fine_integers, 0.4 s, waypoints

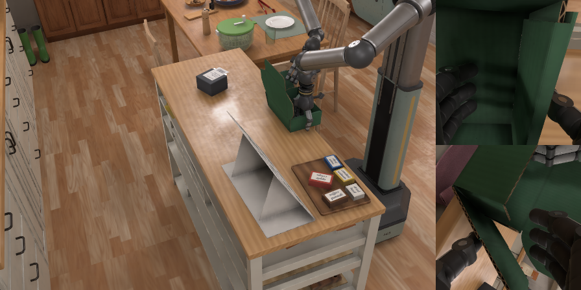R 398 -146 84, 75 51 -42, 13 51 85, 49, tips 0 -36 145, 23 31 147, 0 31 147, -23 31 147. L 464 91 24, 6 4 -100, 2 100 4, 70, tips 0 45 144, 23 -40 147, 0 -43 146, -23 -43 146. Base. Camera 1318 1542 1259, -23 -74 -63, -93 35 -7
39829,-14593,8385,6718,21005,11013,4884,0,-3573,14522,2303,3081,14659,0,3082,14670,-2303,3079,14683,46357,9127,2365,342,30787,556,7009,0,4485,14440,2303,-4034,14661,0,-4294,14631,-2303,-4284,14648,0,0,0

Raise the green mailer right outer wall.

39160,-13453,8756,6134,21053,10778,4315,0,-2941,14433,2303,3091,14653,0,3092,14664,-2303,3090,14677,46360,9253,1752,280,30680,831,7078,0,4525,14439,2303,-5364,14781,0,-4332,14632,-2303,-4323,14649,7,-4,-1
